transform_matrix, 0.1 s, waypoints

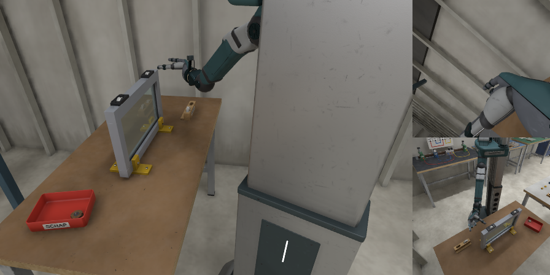R 280 693 1016, -29 96 7, 96 29 -1, 72, tips 15 -12 123, 15 105 123, 6 43 74. Base. Camera -585 -53 1343, 72 45 -53, 53 -85 -2
matrix: 0.027 0.957 -0.288 0.280 -0.063 0.289 0.955 0.693 0.998 -0.007 0.068 1.016; gripper: 0.072; thumb: 0.015 -0.012 0.123; index: 0.015 0.105 0.123; middle: 0.006 0.043 0.074
base: 0.000 0.000 0.000

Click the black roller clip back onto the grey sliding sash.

matrix: 0.024 0.957 -0.289 0.281 -0.047 0.290 0.956 0.693 0.999 -0.010 0.052 1.016; gripper: 0.071
base: 0.052 -0.001 -0.039
